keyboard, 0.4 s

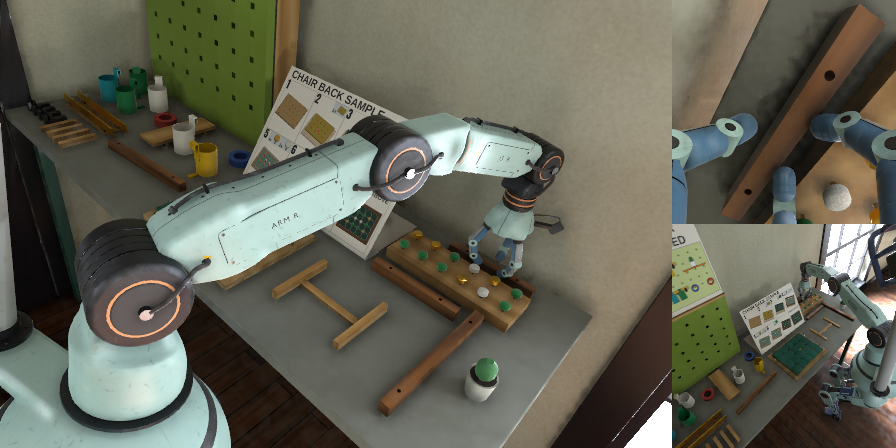R 414 643 796, 0 100 0, -67 0 -74, 45, tips 0 -30 147, 26 15 146, -26 15 147. Base. Camera 678, 7 59 81, 99 -12 0

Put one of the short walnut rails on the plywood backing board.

> d2 f1 w2
